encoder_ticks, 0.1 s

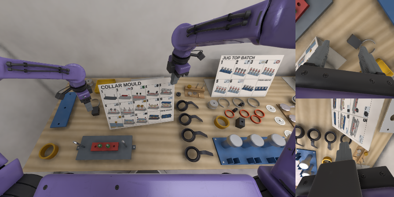R joints 151 2 21 96 5 -69 -68, 510 -127 1112, 0 0 -100, 93 37 0, 0. L joints 141 33 11 106 -35 -65 -5, 463 339 981, -11 13 -99, 77 64 -1, 70. Torso joints 815. Base. Head 0 55. Camera 122 0 1520, 57 0 -82, 0 -100 0
3766,2075,2287,3135,2102,1267,1277,0,3656,2425,2173,3256,1645,1310,1996,70,815,0,0,2048,2048,2673

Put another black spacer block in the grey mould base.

3766,2075,2287,3134,2103,1265,1278,0,3609,2372,2155,3171,1767,1253,2122,70,815,0,0,2048,2048,2673
